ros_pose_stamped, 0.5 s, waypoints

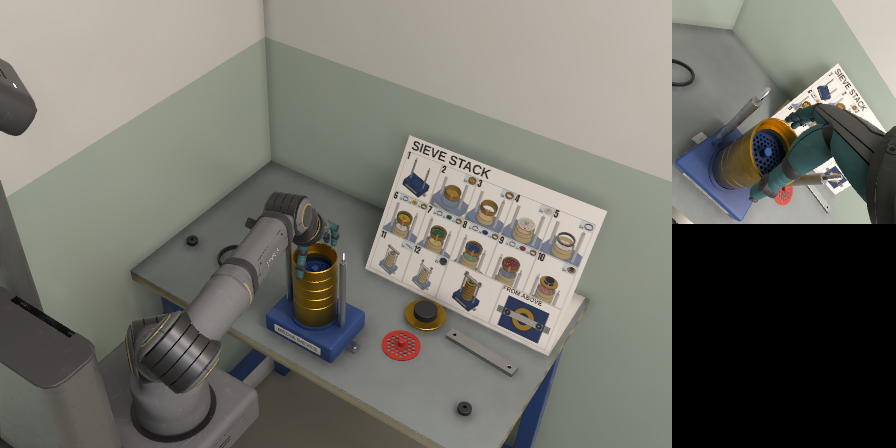R 376 -82 192, 0 0 -100, 100 9 0, 81, tips 12 -15 101, 18 93 102, 3 93 103. Base. Camera -506 -713 1207, 63 42 -65, 56 -83 1
pose: {position: {x: 0.3756, y: -0.0820, z: 0.1919}, orientation: {x: -0.676, y: -0.737, z: 0.000, w: 0.001}}
gripper: {position: 0.0806}
thumb: {thumb_x: 0.0124, thumb_y: -0.0151, thumb_z: 0.1012}
index: {index_x: 0.0181, index_y: 0.0933, index_z: 0.1022}
middle: {middle_x: 0.0030, middle_y: 0.0934, middle_z: 0.1033}
base: {forward: 0.0000, left: 0.0000, turn_left: 0.000}

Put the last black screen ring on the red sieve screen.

pose: {position: {x: 0.3850, y: -0.0168, z: 0.2167}, orientation: {x: -0.698, y: -0.716, z: -0.001, w: 0.000}}
thumb: {thumb_x: 0.0126, thumb_y: -0.0142, thumb_z: 0.1016}
index: {index_x: 0.0181, index_y: 0.0938, index_z: 0.1020}
middle: {middle_x: 0.0030, middle_y: 0.0935, middle_z: 0.1032}
base: {forward: -0.0001, left: -0.0001, turn_left: 0.000}
